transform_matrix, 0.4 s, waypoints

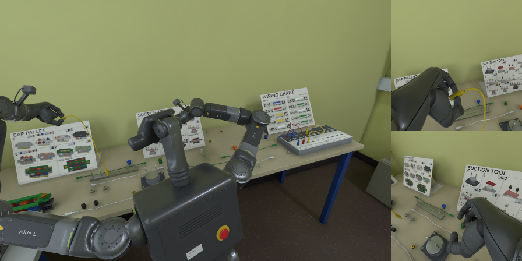R 502 -126 1033, 0 65 -76, 100 0 0, 18, tips 17 24 107, 17 70 108, 6 44 74, -10 40 66, -21 39 60. L 542 274 1211, 13 -56 -82, -96 15 -25, 1, tips 17 -34 106, 19 -57 107, 7 -45 62, -10 -43 56, -22 -42 51. Base. Camera -341 179 1496, 77 -44 -46, -53 -85 -6
right matrix: 0.006 1.000 -0.001 0.502 0.764 -0.004 0.645 -0.126 0.645 -0.004 -0.764 1.033; gripper: 0.018; thumb: 0.017 0.024 0.107; index: 0.017 0.070 0.108; middle: 0.006 0.044 0.074; ring: -0.010 0.040 0.066; little: -0.021 0.039 0.060
left matrix: -0.263 -0.956 0.128 0.542 -0.813 0.148 -0.564 0.274 0.520 -0.252 -0.816 1.211; gripper: 0.001; thumb: 0.017 -0.034 0.106; index: 0.019 -0.057 0.107; middle: 0.007 -0.045 0.062; ring: -0.010 -0.043 0.056; little: -0.022 -0.042 0.051
base: 0.000 0.000 0.000

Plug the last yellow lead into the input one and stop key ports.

right matrix: 0.006 1.000 0.001 0.522 0.763 -0.005 0.646 -0.112 0.646 -0.003 -0.763 1.021; thumb: 0.017 0.023 0.107; little: -0.021 0.039 0.059
left matrix: -0.107 -0.993 0.044 0.530 -0.786 0.057 -0.615 0.137 0.608 -0.100 -0.787 1.268; gripper: 0.000; thumb: 0.019 -0.039 0.104; index: 0.019 -0.053 0.105; ring: -0.011 -0.043 0.056; little: -0.021 -0.041 0.052
